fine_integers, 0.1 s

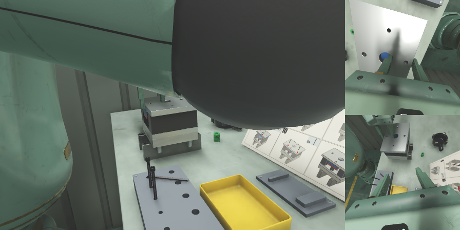R 510 -116 248, -23 67 -70, 95 32 0, 70. L 377 115 156, -1 0 -100, -100 -1 1, 50. Base. Camera 265 -479 287, 26 92 -27, 95 -29 -7
50979,-11640,24833,-14200,-19800,-5930,6961,37676,11466,15626,22275,-22092,-68,4977,0,0,0

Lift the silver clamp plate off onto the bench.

51078,-11648,24779,-14201,-19792,-5921,6961,38009,11562,15882,22315,-22121,-7,3990,19,17,-1
